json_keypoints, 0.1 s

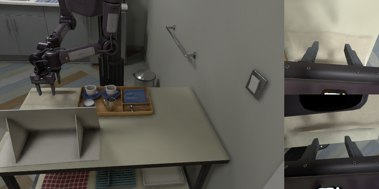R 334 -22 76, 0 1 -100, 71 -70 -1, 60. L 418 63 77, 0 0 -100, 71 -70 0, 60. Base. Camera 803 1020 758, -64 -50 -58, -65 76 7
{"right": {"points": [334.0, -22.2, 196.0, 305.0, 6.7, 76.2, 362.2, -49.8, 75.7]}, "left": {"points": [418.1, 63.0, 197.2, 447.0, 35.2, 77.1, 389.8, 91.4, 77.2]}, "base": [0.0, 0.0, 0.000]}

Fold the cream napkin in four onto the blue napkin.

{"right": {"points": [336.4, -21.6, 195.9, 307.4, 7.2, 76.2, 364.6, -49.1, 75.7]}, "left": {"points": [418.5, 64.5, 196.0, 447.4, 36.8, 76.0, 390.1, 92.9, 76.0]}}
